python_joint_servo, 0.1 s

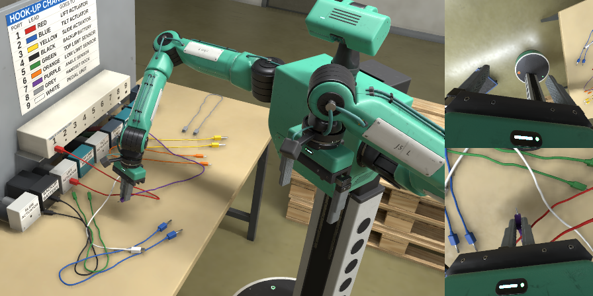R joints 81 76 -112 113 67 -54 36, 482 -429 870, 19 2 -98, 16 -99 1, 11. L joints 131 52 -94 95 119 -115 49, 506 318 1403, 0 0 -100, 0 -100 0, 110. Torso joints 718. Base. Camera 1088 761 1968, -54 -63 -56, -80 60 8
right.servo_j([1.406, 1.328, -1.956, 1.974, 1.163, -0.936, 0.632])
right.gripper.move(0.011)
left.servo_j([2.278, 0.914, -1.635, 1.659, 2.075, -2.012, 0.847])
left.gripper.move(0.110)
torso.move(0.718)
base.move(0.000, 0.000, 0.000)

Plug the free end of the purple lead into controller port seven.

right.servo_j([1.440, 1.418, -1.923, 2.026, 1.191, -0.999, 0.663])
right.gripper.move(0.000)
left.servo_j([2.279, 0.915, -1.635, 1.661, 2.076, -2.012, 0.848])
